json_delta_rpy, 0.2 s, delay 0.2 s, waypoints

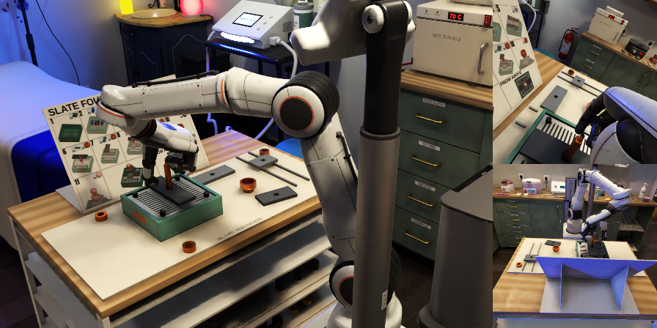R 620 69 121, 22 -3 -98, -3 -100 2, 39, tips 20 25 167, 22 108 168, 9 62 106, -14 57 94, -30 55 84. Base. Camera -447 727 740, 68 -59 -43, -67 -74 -5

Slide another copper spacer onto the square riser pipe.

{"arm": {"position": {"x": -70.0, "y": 28.0, "z": 6.0}, "rotation": {"roll": 0.3, "pitch": -0.5, "yaw": 11.5}, "thumb": {"thumb_x": 0.4, "thumb_y": 0.4, "thumb_z": 0.3}, "middle": {"middle_x": -0.1, "middle_y": 0.0, "middle_z": -0.5}, "ring": {"ring_x": 0.0, "ring_y": 0.0, "ring_z": -0.2}, "little": {"little_x": 0.3, "little_y": -0.1, "little_z": -0.3}}, "base": {"forward": 0.1, "left": -0.2, "turn_left": 0.0}}
